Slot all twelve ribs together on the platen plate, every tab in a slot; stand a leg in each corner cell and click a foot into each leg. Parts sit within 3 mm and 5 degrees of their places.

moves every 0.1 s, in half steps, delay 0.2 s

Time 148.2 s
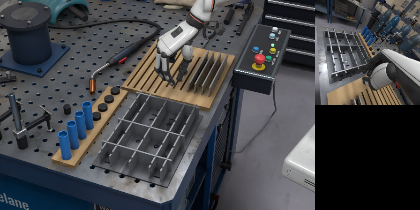C539 R518754608503600496404502473010t522551676i534582679m509582678r486557594l470556585e617645565

R539498560506536498500
R537496561506536498500
R539498562504536499500
R540498564504536499500
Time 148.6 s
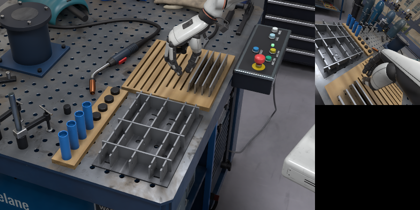C539 R525754622503600497400503502010t522551676i534582679m509582678r486557594l470556585e623642565

R540498564506536498500
R541498566505534496500
R543500571503528497500
R539502566504518499500
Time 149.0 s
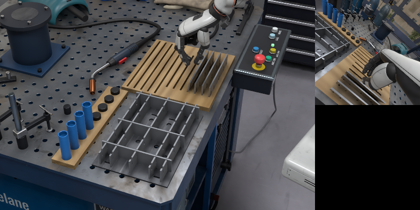C539 R534754637503600497404504529010t522551676i534582679m509582678r486557594l470556585e626642565

R530508548504508499500
R517512526
R508512510
R503510501
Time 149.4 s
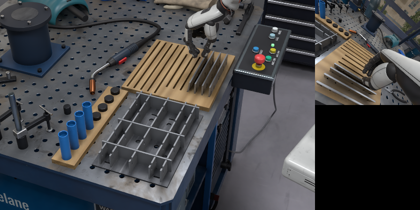C539 R540755648503600498407504537010t522551676i534582679m509582678r486557594l470556585e626643569

R501508497
R501504497
hold
hold
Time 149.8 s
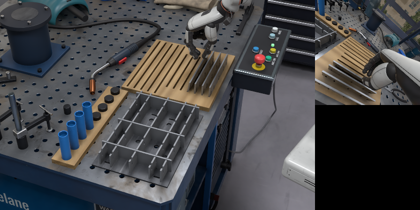C539 R540758648504600499407504537010t522551676i534582679m509582678r486557594l470556585e626643570

hold
hold
R501498497
hold
R501498497
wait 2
R502514499
R504530499
R502538499
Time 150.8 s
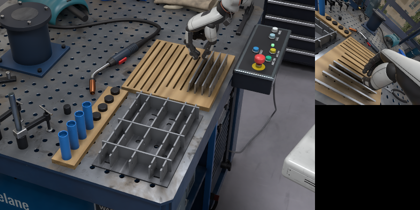C539 R540758648504600499407504537010t522551676i534582679m509582678r486557594l470556585e625643570

R498532501
R498526501
R500514500
R501506497
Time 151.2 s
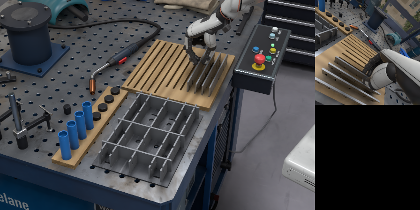C539 R540766648504600498407504537010t522551676i534582679m509582678r486557594l470556585e623645573

hold
hold
Rt500501500i500496499m500497500
Rt500503501i500493500m500495500
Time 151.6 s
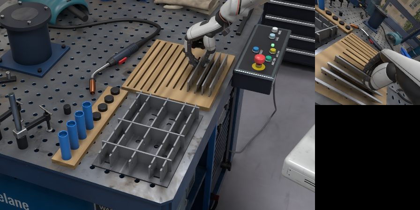C539 R539767648504600499407504537010t522551676i534582679m509582678r486557594l470556585e623646573

hold
Rt500504500i500495500m500495500
R502498499t500502499i499498499m500498500
R502496499t501513496i498493498m500496498r500500498l501500499
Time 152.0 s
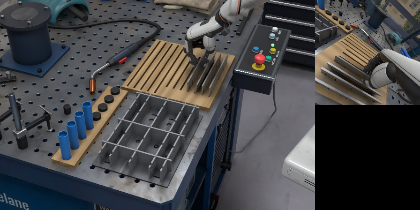C539 R539767648504600499407504537003t522553677i534577679m509577678r486557594l470556585e623646573

R502494499t502524491i497488495m499491495r500500496l501500496
R502488499t503532487i496484494m499487493r500500496
R500480500501500502500i496484493m499487493r500500496l501501496
R502470499502500506500i496483493m499486493r500500496l501501496
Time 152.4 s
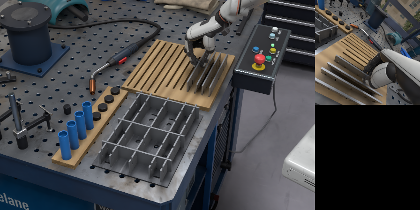C539 R539767648504600499407504537000t522555676i534576679m508576678r486557590l470556581e623645573

R504462499504500509500r500501496
R506462498504500511500r500501496l500501497
R504466499504500509500m500487493r500501496l500501497
R502472499501500508500
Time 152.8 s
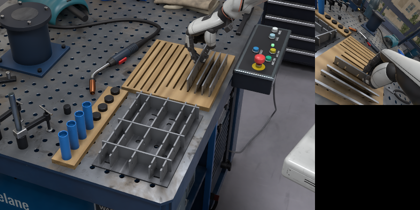C539 R539760648498600501407498537000t521555676i534575678m508576677r486557586l470557577e626643569

R502480499r500501496l500501497
R502488499
hold
Rr499502498l500501498
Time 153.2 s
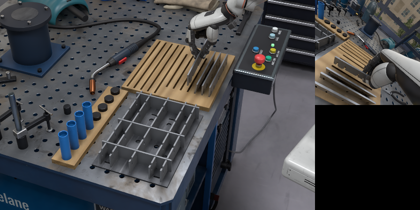C539 R539756648495600502407494537000t522555676i534575678m509576677r486558581l469559573e628642568

hold
R502492499
R502476499
R500456496
R493436481
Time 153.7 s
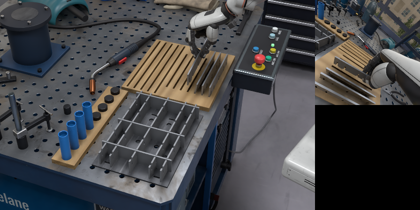C539 R539755648495600502407494537000t522555676i534575678m509576677r486560579l469560572e628642567

R481428462498498501500
R466444436498490501500
R456470416497480499500
R456490414497470499500
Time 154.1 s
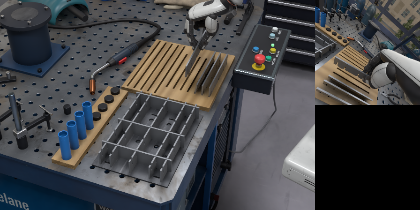C539 R535742640494600502406494534000t522555676i534575678m509576677r486560579l469560572e632639560

R458494422497464499500
R461494427496462500500
R461496429496462500500
R461496429494462500500
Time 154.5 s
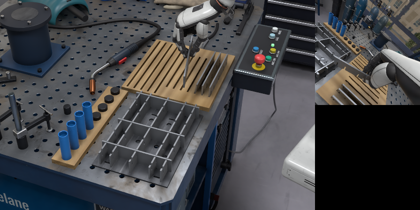C539 R526741623496600500401496510000t522555676i534575678m509576677r486560579l469560572e630639558

R463498427494462500500
R461496429494462500500
R461496429494462500500
R461496429496462500500
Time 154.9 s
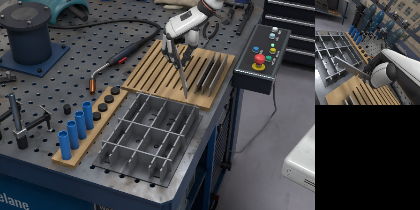C539 R517741607498600497402497481000t522555676i534575678m509576677r486560579l469560572e624640559

R463496428496462500500
R462496431494462500500
R461496429494462500500
R461498429496462500500
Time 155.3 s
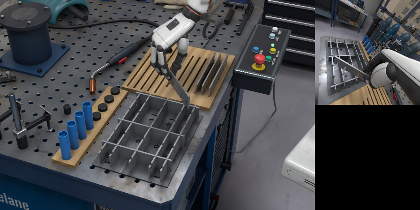C539 R509741591500600495411498454000t522555676i534575678m509576677r486560579l469560572e616643561

R461496427496462500500
R461496429496462500500
R461496429494462500500
R461496429493462498500
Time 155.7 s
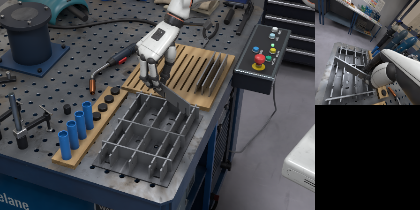C539 R500741576503600494428498431000t522555676i534575678m509576677r486560579l469560572e606648561

R463498428495464498500
R459498424496464500500
R458502420496466500500
R459516424497476499500
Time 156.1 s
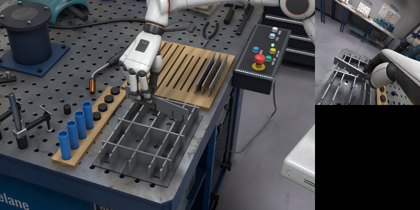C539 R491741559505600493451496413000t522555676i534575678m509576677r486560579l469560572e594657560

R467534431497488499500
R482538460
R495536487
R503526501
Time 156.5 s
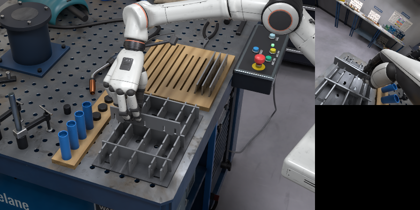C539 R483748545508599493462496408000t522555676i534575678m509576677r486560579l469560572e584665557

R505514502
R503504501
R503502501
hold
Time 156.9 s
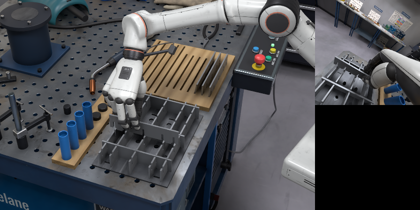C539 R483753545507599492461495408000t522555676i534575678m509576677r486560579l469560572e583666557

hold
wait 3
R505494502
hold
hold
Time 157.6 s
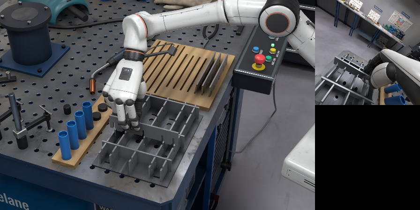C539 R483753545507599492461495408000t522555676i534575678m509576677r486560579l469560572e584666557

hold
hold
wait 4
R502496499501498502500
R503496497
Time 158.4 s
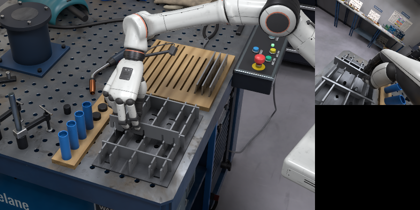C539 R484753546507599492461495408000t522555676i534575678m509576677r486560579l469560572e584665557

R503502497501498502500
R504508499
R503512501
R503512501
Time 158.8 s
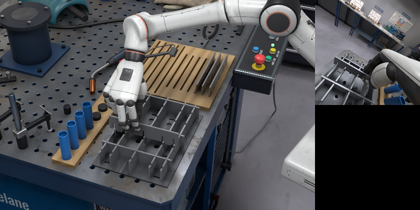C539 R483755545505600493462495407000t522555676i534575678m509576677r486560579l469560572e584665557

R503514501
R504518500
R504520500
R504520500
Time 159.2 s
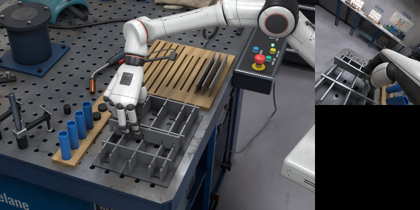C539 R483759545506600493463495407000t522555676i534575678m509576677r486560579l469560572e583667557

R503518501
R503518501
R503518501
R504516500
